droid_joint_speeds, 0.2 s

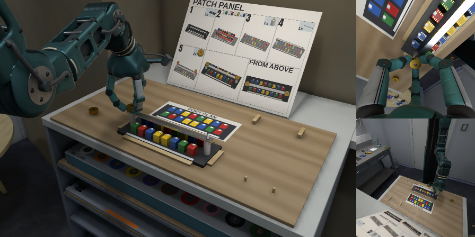R joints 11 16 87 -7 -63 -169, 530 -96 75, 1 0 -100, -94 35 -1, 22, tips 0 -19 152, 16 9 152, -17 10 152. Torso joints 827. Base. Camera -178 -289 464, 86 9 -51, 10 -99 0

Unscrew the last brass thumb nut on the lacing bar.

[-0.15, 0.08, -0.08, -0.69, -0.24, 1.07, 0.84, 0.000, -0.020, 0.005, 0.021, 0.015, 0.006, -0.020, 0.010, 0.006, 0.000, 0.000, 0.000, 0.00]
